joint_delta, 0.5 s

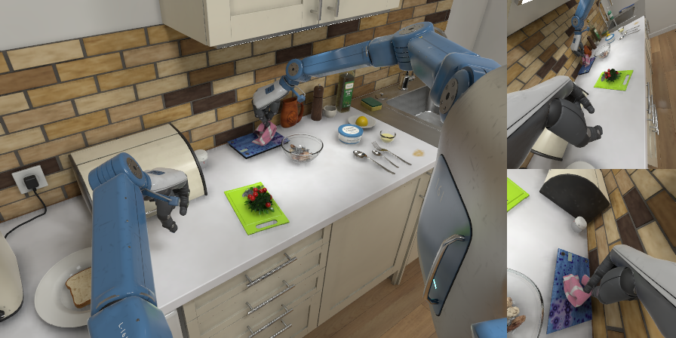R joints 9 87 -32 66 122 -31 -62, 593 -938 1019, 7 -26 -96, 97 25 0, 0, tips 6 67 173, 26 58 173, 9 64 88, -14 62 79, -32 60 72. L joints 68 8 -73 74 92 -62 -40, 710 -230 1105, -2 -10 -99, 11 99 -11, 20, tips 21 -37 177, 22 -96 178, 9 -62 105, -14 -57 94, -30 -55 85. Torso joints 568. Camera 370 439 1765, 16 -80 -58, -98 -19 -2

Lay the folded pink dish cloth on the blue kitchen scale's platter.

R533504461527304517839500t517520494i502487493m500500500r500500500l501499500 L500500500500500500500499t500500500i500500500m500500500r500500500l500499500
